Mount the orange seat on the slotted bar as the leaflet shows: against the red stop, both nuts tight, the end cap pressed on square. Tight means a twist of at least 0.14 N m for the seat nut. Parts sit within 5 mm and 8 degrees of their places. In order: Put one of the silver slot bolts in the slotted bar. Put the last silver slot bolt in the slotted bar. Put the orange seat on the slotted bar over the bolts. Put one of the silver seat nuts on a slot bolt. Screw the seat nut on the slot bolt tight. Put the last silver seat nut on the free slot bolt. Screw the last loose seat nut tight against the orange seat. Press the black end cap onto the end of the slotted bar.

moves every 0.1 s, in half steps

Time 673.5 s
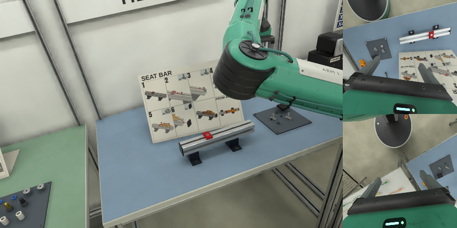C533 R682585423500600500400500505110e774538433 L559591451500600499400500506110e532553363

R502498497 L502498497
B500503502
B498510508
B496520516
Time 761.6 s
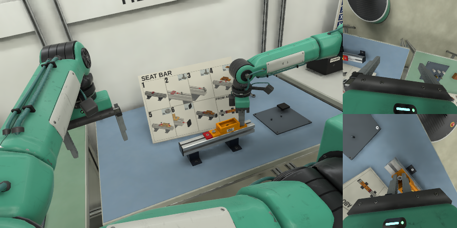C533 R549644439500600500482500402012e642579449 L446591361501600500407500463110e458554270

R503498500499548502500
R503498500500592500500
R503498500500610500500e497486498
R503498500500612500500
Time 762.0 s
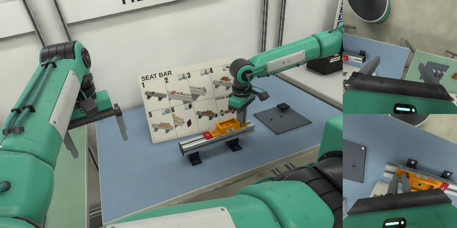C533 R549644440499600500424499435012e642577449 L446591361501600500407500463110e458554270

R503498500499612502500
R503498500499614502500
R503498500499616502500e497488498
R503498500500614500500
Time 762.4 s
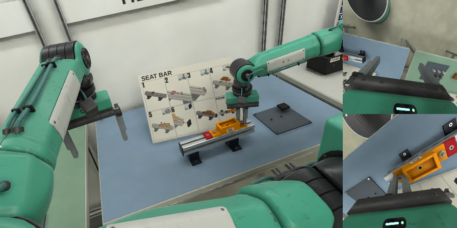C533 R549644440499600499401499517012e642575449 L446591361501600500407500463110e458554270

R504498498500612500500
R503498500500614500500e494482495
R503498500500614500500
R504498498500614500500
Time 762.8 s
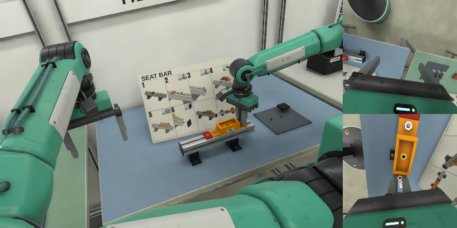C533 R549644440499600500450500586012e641571448 L446591361501600500407500463110e458554270

R504498498499614502500
R504498498499612502500e494482495
R504496498500612500500
R504496498500612500500
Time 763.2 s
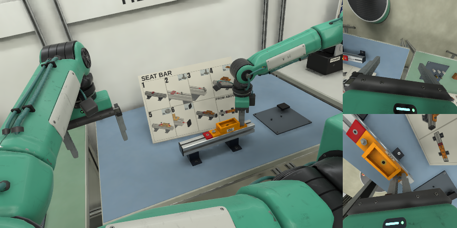C533 R549644440499600500533501594012e640567447 L446591361501600500407500463110e458554270

R503498500500614500500
R503498500498614499500e487478490
R504498498498614499500
R504496498500614500500
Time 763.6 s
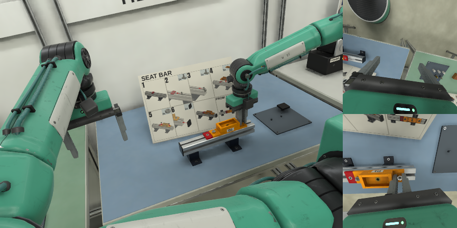C533 R549644440499600499594501535012e639562445 L446591361501600500407500463110e458554270

R503496500500612500500
R503498500499614502500e488474489
R503498500500614500500
R503496500500606500500
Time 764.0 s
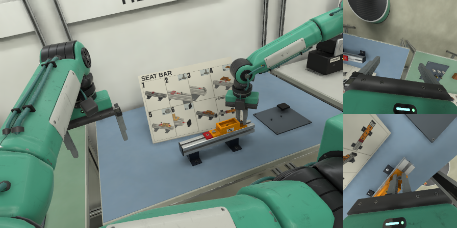C533 R549644439500600499588500452012e637556443 L446591361501600500407500463110e458554270

R503496500500566500500
hold
hold
hold
R503496500502500501514
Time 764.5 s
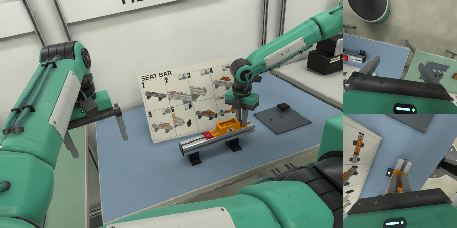C533 R549644439500600499577500436012e636555442 L446591361501600500407500463110e458554270

R503496500502500501504
R504490498500482500500
R506482499500448500500
R509482502500418500500
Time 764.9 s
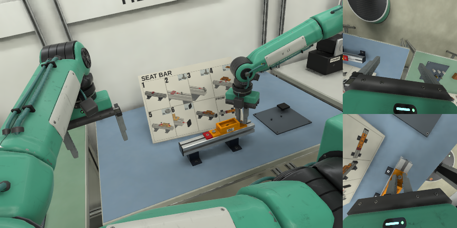C533 R550642440499600499587500451016e638555442 L446591361501600500407500463110e458554270

R512490501500398500500
R510498500502388501500
R504498501502382501500
R503498500501382498500e500524507
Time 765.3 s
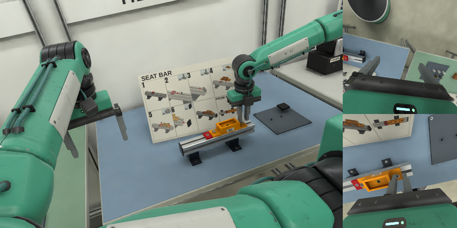C533 R551641440499600499594501533016e641561445 L446591361501600500407500463110e458554270

R501498498501386498500
R502500497502386501500
R501498498500384500500
R503498500500382500500e501520506
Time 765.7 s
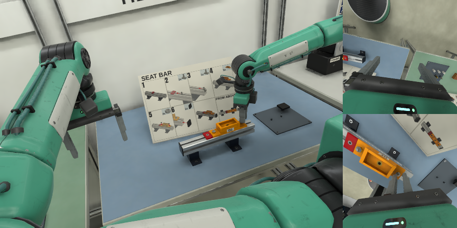C533 R551641440500600500534500594016e642566447 L446591361501600500407500463110e458554270

R503498500500384500500
R504500498502384501500
R504500498502384501500
R503498500500384500500
